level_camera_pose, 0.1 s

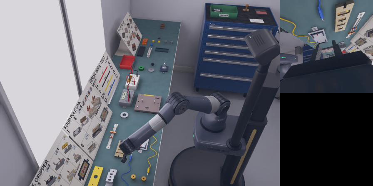R -47 1223 956, 8 74 66, -99 0 12, 39. Base. Camera 1335, 0 65 76, 100 0 0
R488806489508574566401500512039 B500500500

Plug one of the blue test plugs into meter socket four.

B501524500
